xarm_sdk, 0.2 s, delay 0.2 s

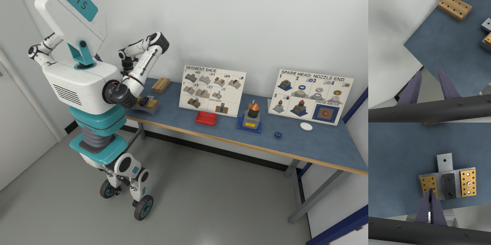R 349 19 131, 0 0 -100, -13 -99 0, 6. L 384 330 285, 42 0 -91, -45 -87 -21, 44. Base. Camera -410 -799 779, 65 36 -67, 48 -88 0
right.set_servo_cartesian([349.3, 19.1, 131.3, -179.9, 0.1, -7.2])
right.set_gripper_position(37)
left.set_servo_cartesian([384.5, 330.0, 285.2, -167.0, -21.6, -32.2])
left.set_gripper_position(290)
base.move(0.0, 0.0, 0.0)

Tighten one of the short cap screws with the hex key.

right.set_servo_cartesian([349.4, 19.9, 131.4, -179.8, 0.1, 42.9])
right.set_gripper_position(0)
left.set_servo_cartesian([384.4, 330.0, 285.1, -167.0, -21.6, -32.2])
base.move(0.1, 0.0, 0.0)
